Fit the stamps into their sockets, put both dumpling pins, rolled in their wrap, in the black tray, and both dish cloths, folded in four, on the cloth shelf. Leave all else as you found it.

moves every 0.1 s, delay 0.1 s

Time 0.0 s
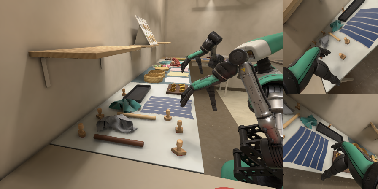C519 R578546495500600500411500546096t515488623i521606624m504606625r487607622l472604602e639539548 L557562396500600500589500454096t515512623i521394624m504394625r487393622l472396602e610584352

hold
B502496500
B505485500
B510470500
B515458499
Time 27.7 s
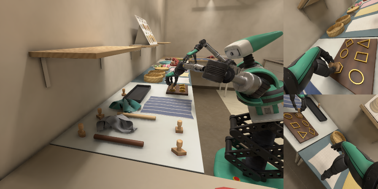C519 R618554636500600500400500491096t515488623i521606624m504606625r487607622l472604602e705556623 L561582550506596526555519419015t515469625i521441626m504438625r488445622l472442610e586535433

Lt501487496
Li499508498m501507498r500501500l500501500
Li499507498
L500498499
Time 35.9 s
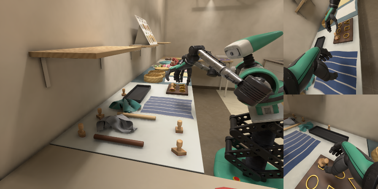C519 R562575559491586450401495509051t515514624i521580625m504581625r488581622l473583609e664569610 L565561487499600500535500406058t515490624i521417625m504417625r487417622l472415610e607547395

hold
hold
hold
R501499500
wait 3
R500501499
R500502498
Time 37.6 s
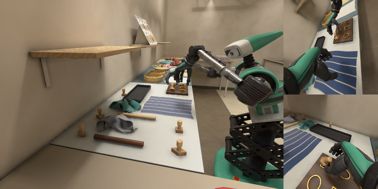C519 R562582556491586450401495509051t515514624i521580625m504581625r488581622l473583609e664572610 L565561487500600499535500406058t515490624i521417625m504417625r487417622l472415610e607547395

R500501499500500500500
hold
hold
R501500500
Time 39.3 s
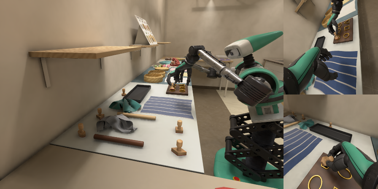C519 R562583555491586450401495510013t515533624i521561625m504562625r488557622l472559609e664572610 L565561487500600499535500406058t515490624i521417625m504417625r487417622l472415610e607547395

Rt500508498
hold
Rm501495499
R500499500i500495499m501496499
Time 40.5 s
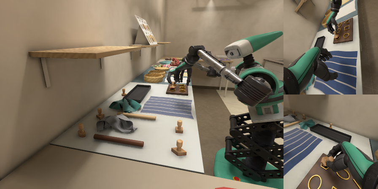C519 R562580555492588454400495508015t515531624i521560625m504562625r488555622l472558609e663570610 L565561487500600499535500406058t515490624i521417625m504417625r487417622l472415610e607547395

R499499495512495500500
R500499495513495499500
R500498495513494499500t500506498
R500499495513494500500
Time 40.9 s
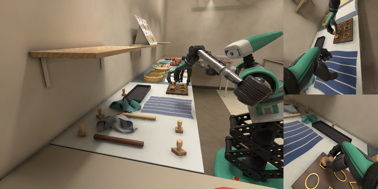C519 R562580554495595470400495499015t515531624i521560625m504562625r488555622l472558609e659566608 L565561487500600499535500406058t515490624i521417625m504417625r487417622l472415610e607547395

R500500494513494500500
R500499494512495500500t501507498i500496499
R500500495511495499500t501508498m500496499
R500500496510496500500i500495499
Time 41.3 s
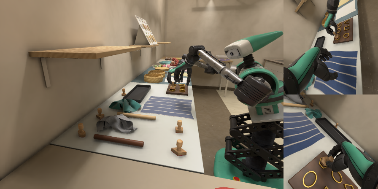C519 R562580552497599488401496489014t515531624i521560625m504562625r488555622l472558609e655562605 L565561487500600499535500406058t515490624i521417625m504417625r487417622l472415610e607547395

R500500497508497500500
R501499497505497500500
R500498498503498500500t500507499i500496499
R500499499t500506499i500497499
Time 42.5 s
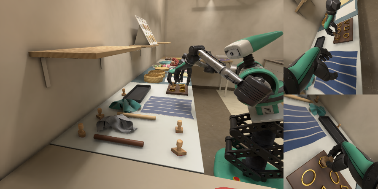C519 R562580551498600499401498484015t515531624i521561625m504562626r488555622l472558609e653559602 L565561487500600499535500406058t515490624i521417625m504417625r487417622l472415610e607547395

R500503500500501500500i500496499m500496499r500499500l500499500
R500503500t500505499i500497499
R500504500t500504499i500498500m501497499
R499506500
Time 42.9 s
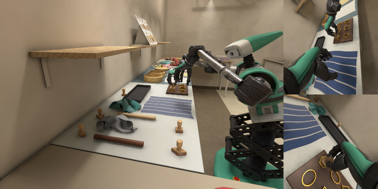C519 R562582551498600499401498485015t515531624i521560625m504561626r488554622l472557609e653560602 L565561487500600499535500406058t515490624i521417625m504417625r487417622l472415610e607547395

R500507500t500503499
R501506500
R501504500t500502500i500499500m500498499
R501502500
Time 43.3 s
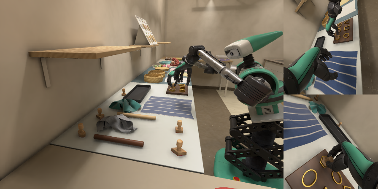C519 R562584551498600499401498485015t515530624i521560626m504561626r488554622l472557609e653561603 L565561487500600499535500406058t515490624i521417625m504417625r487417622l472415610e607547395

R500502500i500499499
Rt500502499
hold
R501500500t500502499
Rt500501500m500499500
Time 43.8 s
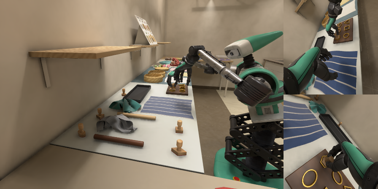C519 R562585551498600499401498485016t515530624i521560625m504561626r488554622l472557609e653561603 L565561487500600499535500406058t515490624i521417625m504417625r487417622l472415610e607547395

Ri500499500
Rt500499500i500501500m500501500r500501500l500501500
Rt500499500m500501500r500502500l500502500
Rt500498500i500502500m500502500r500503500l500503500
Rt500497500i500503500m500503500r500503500l500503500
Rt500494500i500507500m500506500r500507500l500507500
Rt500490500i500512500m500510499r500515500l499515500
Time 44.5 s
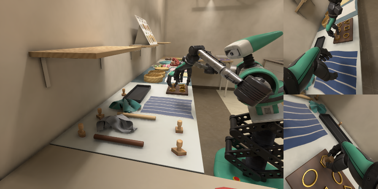C519 R562585551498600499401498485022t515527625i521563625m504565626r488557622l472560609e653562603 L565561487500600499535500406058t515490624i521417625m504417625r487417622l472415610e607547395

Rt500489500i500514500m500512499r500520500l500515501
Rt500493500r500515500l501514500
Rm500505500l501508499
hold
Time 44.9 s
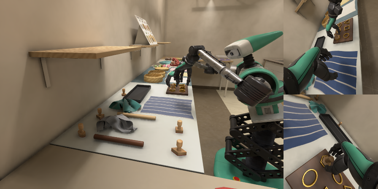C519 R562585551498600499401498485045t514516625i521577625m504577625r488577622l472577610e653562603 L565561487500600499535500406058t515490624i521417625m504417625r487417622l472415610e607547395

hold
Rl500501500
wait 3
R500497500
R500494500e501494501
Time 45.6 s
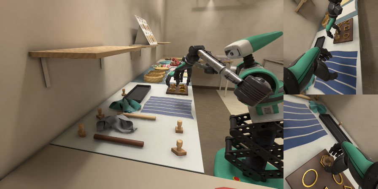C519 R562585551498600499401498485047t514516625i522578625m504578625r488578622l472580609e653562603 L565561487500600499535500406058t515490624i521417625m504417625r487417622l472415610e607547395

R501489499
R501483499
R501477499
R502475501
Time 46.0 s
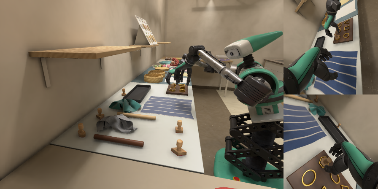C519 R562579551498600498401498485047t515516625i521578625m504578625r488578622l472580609e653559603 L565561487500600499535500406058t515490624i521417625m504417625r487417622l472415610e607547395

R506476507
R510480515
R516484526
R521489533500501500500
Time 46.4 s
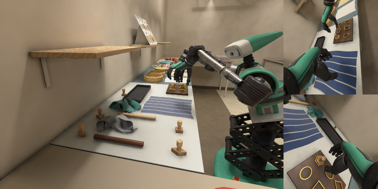C519 R565570555498600499401498485047t515516625i522578625m504578625r488578622l472580609e654555603 L565561487500600500535500406058t515490624i521417625m504417625r487417622l472415610e607547395

R524492536e527499520
R525493536500501499500e529499519
R526493538e531500518
R527493539
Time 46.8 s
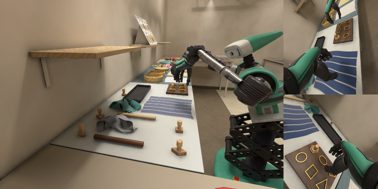C519 R575566571498600499401498486047t515516625i521578625m504578625r488578622l472580609e666555612 L565561487500600500535500406058t515490624i521417625m504417625r487417622l472415610e607547395

R527492539500501499500
R526491538
R526491537
R526492536501501499500
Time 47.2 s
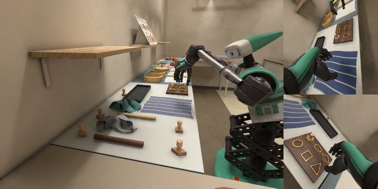C519 R587563588498600499401498487047t515516625i521578625m504578625r488578622l472580609e679556618 L565561487500600500535500406058t515490624i521417625m504417625r487417622l472415610e607547395

R524492537
R524492538
R526492538500501499500e525497504
R527492539e525496503
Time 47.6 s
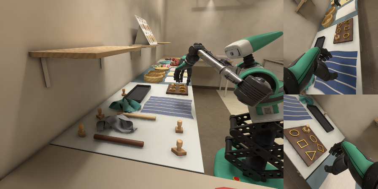C519 R598560605499600499401499488047t515516625i521578625m504578625r488578622l472580609e690556621 L565561487500600500535500406058t515490624i521417625m504417625r487417622l472415610e607547395

R526491539e522497502
R524492538500501500500
R523492538
R523492536500501499500
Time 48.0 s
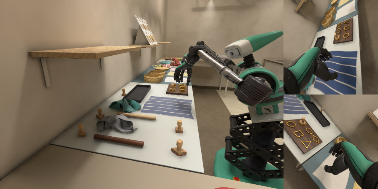C519 R609556622499600499401499490047t515516625i521578625m504578625r488578622l472580609e701555623 L565561487500600500535500406058t515490624i521417625m504417625r487417622l472415610e607547395

R521494530
R517495523
R512497516501501500500
R507498509
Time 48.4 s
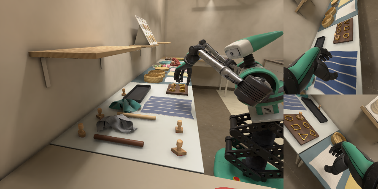C519 R617554634499600499400499490047t515516625i521578625m504578625r488578622l472580609e705555623 L565561487499600500535500406058t515490624i521417625m504417625r487417622l472415610e607547395

R503499504
R501499501
hold
hold
L498500497500499500500
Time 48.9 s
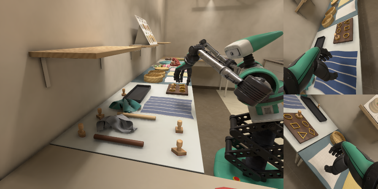C519 R618553636499600500400499491047t515516625i521578625m504578625r488578622l472580609e706555623 L565561487500600499535500406058t515490624i521417625m504417625r487417622l472415610e607547395

L491500488500494500500
L478502470500483500500
L465505449500472501500
L458508427500462501500
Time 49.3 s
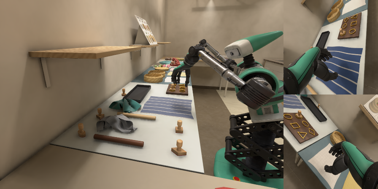C519 R618554636499600500400499491047t515516625i521578625m504578625r488578622l472580609e706555623 L559562478499600499551500414058t515490624i521417625m504417625r487417622l472415610e609549393

Re500500501 L460512408500453500500e528533481
L468515397500449500500e534532481
L480516394499450500500e534526485
L493515405499456500500e532523489
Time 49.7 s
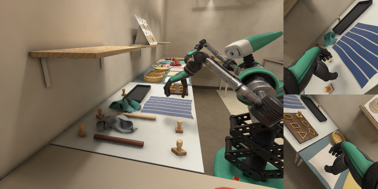C519 R618554636500600500400500491047t515516625i521578625m504578625r488578622l472580609e706555623 L543568438500600501594500466058t515490624i521417625m504417625r487416622l472415610e621563385

L501512427499466500500e525517493
L503507456499479500500e515508496
L502503482
L501501496498498500500
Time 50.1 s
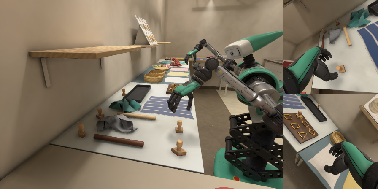C519 R618553636499600500400499491047t515516625i521578625m504578625r488578622l472580609e706555623 L543573411500600501600500509058t515490624i521417625m504417625r487417622l472415610e631570382

hold
hold
hold
hold
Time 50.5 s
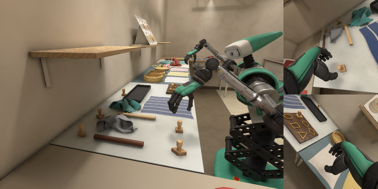C519 R618553636499600500400499491047t515516625i521578625m504578625r488578622l472580609e706555623 L544572410500600500600500509058t515490624i521417625m504417625r487416622l472415610e632571382

L500502501t500495500i500505500m500505500r500505500l500504500
L501504501
L501508500t500499500i500501500m500501500l500504500
L501512499t500495500i500502500m500501500
L501517500t500499500i500501500m500501500
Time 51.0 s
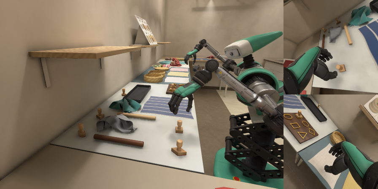C519 R618553636499600500400499491047t515516625i521578625m504578625r488578622l472580609e706555623 L544575411500600499600500509050t515486624i521421625m504421625r488421622l472419610e633571382

L501520500t500496500i500503500
L501520501t500492499i500505500m500503500
L501519500t500501500i499500500m500501500
L500516500t500502500i500498500
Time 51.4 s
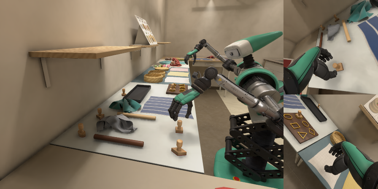C519 R618553636500600500400500491047t515516625i521578625m504578625r488578622l472580609e706555623 L544583411500600499600500509044t515482624i521424625m504422625r488421622l472419610e637574381

L500513500i500497500
L500508501
L500505501
L500502500
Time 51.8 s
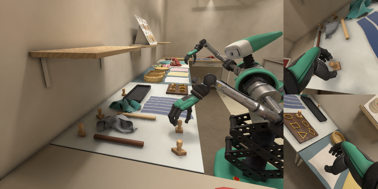C519 R618553636499600500400499491047t515516625i521578625m504578625r488578622l472580609e706555623 L544589411500600499600500509046t515484624i521422625m504423625r488421622l472419610e639576381

hold
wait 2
Lt500497500i500503500m500503500r500503500l500501500
Lt500492500i500508500m500508500r500509500l500507500
L500500500500500499500t500488500i500512500m500512500r500512500l500510500
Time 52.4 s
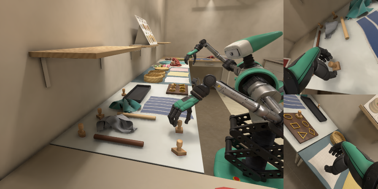C519 R618553636499600500400499491047t515516625i521578625m504578625r488578622l472580609e706555623 L544589411500600499600500509046t515483624i521423625m504423625r488422622l472420610e639576381

Lt500489500i500512500m500512500r500512500l500510500
Lt500490500m500505500r500506500l500511500
Lt500497500i500505500m500505500r500506500l500505500
Lt500497500i500503500l501505499
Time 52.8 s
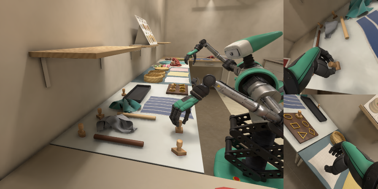C519 R618553636500600500400499491047t515516625i521578625m504578625r488578622l472580609e706555623 L544589411501600499600499509020t515471624i521436625m504436625r488435622l472431610e639576381

Lt500497499i500503499m500501499r500506500l501506499
Lt501488497i500506498m500502499
Lt502483494i500508497m500503498
Lt502485495
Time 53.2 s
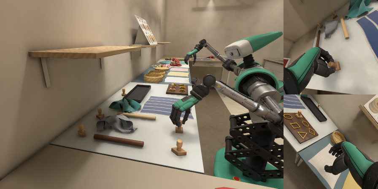C519 R618553636499600500400499491047t515516625i521578625m504578625r488578622l472580609e706555623 L544589411501600499600499509016t515468624i521439625m504437625r487441622l473439609e639576381

Li499509497m500506498r500502500l500502500
Lt501489497
hold
Lt501490497i499508498
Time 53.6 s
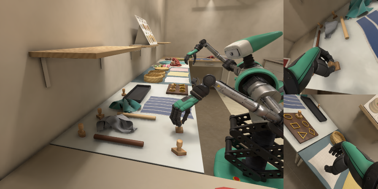C519 R618553636499600500400499491047t515516625i521578625m504578625r488578622l472580609e706555623 L544589411501600499600499509013t516466623i521439625m504437625r488443622l473441609e639576381

Lt501490497i499507498
Lt500491497i500506498m501504498e498507502
Lt500492498m501504499e495515505
Lt500493498i500505499e494517506
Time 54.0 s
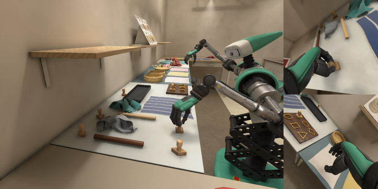C519 R618553636499600500400499491047t515516625i521578625m504578625r488578622l472580609e706555623 L544589411501600499600499509014t515467624i521439625m504437625r488443622l473442609e638577382

Li499504499e492520508
L501500500e491520509
Lt501493498e491519510
Le491519511
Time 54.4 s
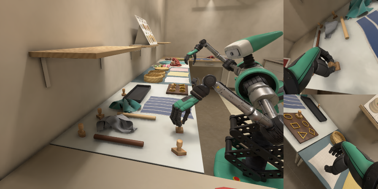C519 R618554636500600500400500491047t515516625i521578625m504578625r488578622l472580609e706555623 L544589411501600500600499509014t515467624i521439625m504437625r488443622l473442609e635585385

Lt501494498i500503499m500503499e490519512
Lt500494498e489519513
Le488519515
L500499500500500500500t500493498i499504499e487519516
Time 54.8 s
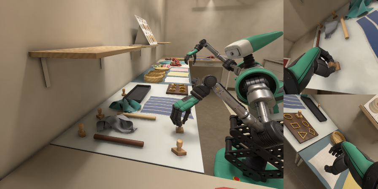C519 R618554636500600500400500491047t515516625i521578625m504578625r488578622l472580609e706555623 L544589411501600500600499509014t515468624i521439625m504438625r488443622l473442609e630593390

Re501497500 Lt500491498m500504499e487518518
L500500500i499505498m500504498e487518520
L500498500t501490497e489511515
L500496500t501491497e494501504
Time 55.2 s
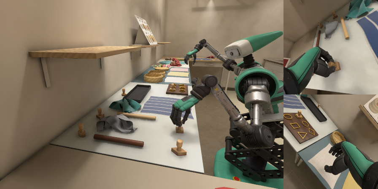C519 R618553636499600500400499491047t515516625i521578625m504578625r488578622l472580609e707554623 L544589411500600500600500509014t515467624i521439625m504437626r488443622l473442609e624601398

L500490501i500504499e496492496
L500482501t501490497i500506498m501505498e493487494
L500477503t501488496i500507498e490485494
L499475507500501500500
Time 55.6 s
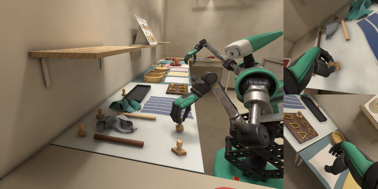C519 R618553636499600500400499491047t515516625i521578625m504578625r488578622l472580609e707555623 L544585411501600500600499509014t515467624i521439625m504437625r488443622l473442609e621599398

L499477517500504500500t501487496
L499484531500508501500m500506498
L498491542500510501500t501488496
L497496548501511500500
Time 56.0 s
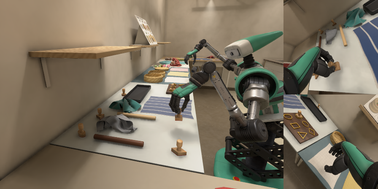C519 R618553636499600500400499491047t515516625i521578625m504578625r488578622l472580609e707555623 L543576419500600499600500503013t515467623i521440625m504437625r488443622l473442609e616592396

L497498549501512500500
L498499549501513500500
L500499550501513500500t500489497
L501499550501513501500
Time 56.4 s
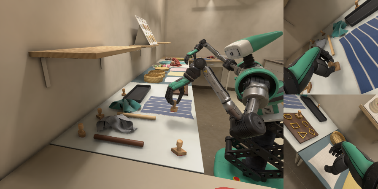C519 R618554636500600500400500491047t515516625i521578625m504578625r488578622l472580609e706555623 L542575440501600499599499485013t515467623i521439625m503437625r488443622l473442609e611585396

L503498549501514501500
L504496546501514500500
L505495544502513500500t501490497i499505498m501505498
L509496546502514500500t501491497
